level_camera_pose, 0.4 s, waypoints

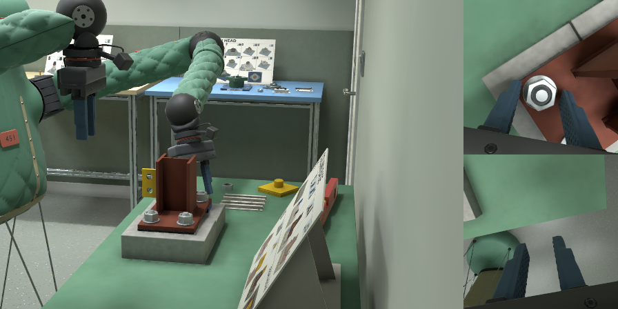R -264 267 1221, 0 100 0, -15 0 -99, 28. L -72 506 1627, 22 93 -30, -81 0 -59, 44. Camera 602, 0 24 97, 100 -2 0
R434567555500600500485500401028 L482626657522593470419500441044

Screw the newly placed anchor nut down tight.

L482626657524593471422501437044
